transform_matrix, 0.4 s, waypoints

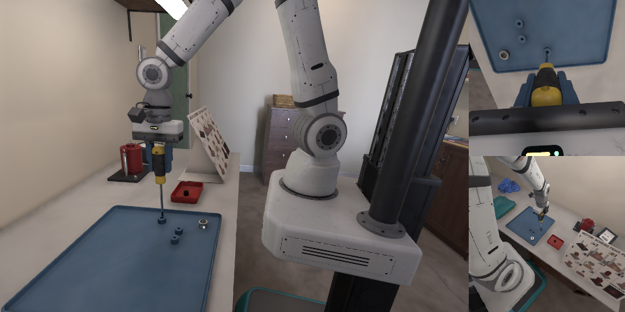R 447 141 951, 1 0 -100, 99 16 1, 31. Base. Camera 156 613 1164, 19 -93 -31, -97 -22 6
matrix: -0.159 0.987 0.006 0.447 0.987 0.159 -0.001 0.141 -0.002 0.006 -1.000 0.951; gripper: 0.031
base: 0.000 0.000 0.000

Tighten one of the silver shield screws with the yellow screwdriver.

matrix: -0.160 0.987 0.003 0.464 0.987 0.160 0.008 0.128 0.008 0.004 -1.000 0.976; gripper: 0.022
